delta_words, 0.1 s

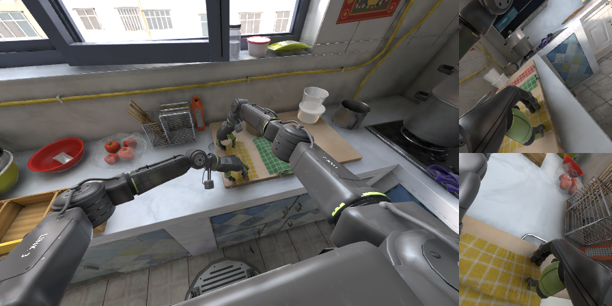R -4 560 546, 26 97 0, -97 26 0, 31, tips 15 24 124, 24 70 125, 6 70 125, -10 40 66, -21 39 60. L 38 562 364, 28 96 8, -92 29 -26, 31, tips 15 -24 124, 24 -70 125, 6 -70 125, -10 -40 67, -21 -39 60. Base. Head -15 48. Camera 609, 0 75 67, 100 0 0

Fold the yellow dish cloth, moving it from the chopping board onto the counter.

R down 4 open 1t500499500i500500500m500501500r500500500l500500499 L down 3t500500500i500500500m500501500r500500499l500500500 B500500500 E499500
